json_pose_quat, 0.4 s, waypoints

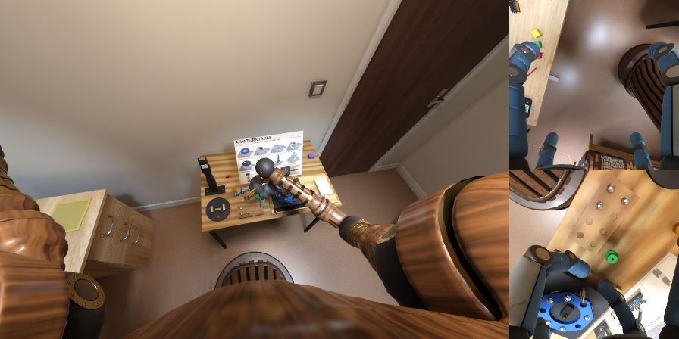R 489 -96 114, -2 3 -100, 99 -12 -3, 23, tips 0 -21 163, 146 0 157, 0 22 163, -140 0 163. L 0 674 420, 0 -1 -100, 95 -32 1, 195, tips 0 110 179, 110 0 179, 0 -110 179, -110 0 179. Base. Camera 105 -6 989, 54 -7 -84, -13 -99 0
{"right": {"position": [0.489, -0.096, 0.114], "rotation": [0.018, -0.750, -0.662, -0.002], "gripper": 0.023, "thumb": [0.000, -0.021, 0.163], "index": [0.146, 0.000, 0.157], "middle": [0.000, 0.022, 0.163], "ring": [-0.140, 0.000, 0.163]}, "left": {"position": [0.000, 0.674, 0.420], "rotation": [0.004, 0.813, 0.582, 0.000], "gripper": 0.195, "thumb": [0.000, 0.110, 0.179], "index": [0.110, 0.000, 0.179], "middle": [0.000, -0.110, 0.179], "ring": [-0.110, 0.000, 0.179]}, "base": [0.000, 0.000, 0.000]}

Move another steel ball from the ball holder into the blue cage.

{"right": {"position": [0.444, -0.023, 0.081], "rotation": [0.003, -0.878, -0.478, 0.000], "index": [0.147, 0.000, 0.157], "ring": [-0.146, 0.000, 0.157]}}
